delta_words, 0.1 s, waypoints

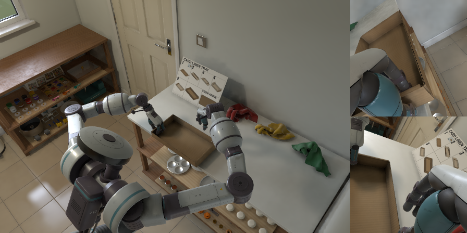R 96 1294 1214, -1 100 1, -28 -1 96, 31, tips 21 32 153, 30 84 155, 6 84 154. L -212 1468 1335, 0 100 0, -80 0 60, 5, tips 21 -44 153, 30 -68 154, 5 -71 154. Base. Camera 2293, -4 71 71, 100 6 0

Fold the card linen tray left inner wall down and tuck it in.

R right 74 up 5 near 45 cw 14 tipright 1 open 11t500493500i500506500m500506500 L left 33 away 66 cw 2 close 5t502488497i499508497m500505498 B500500500
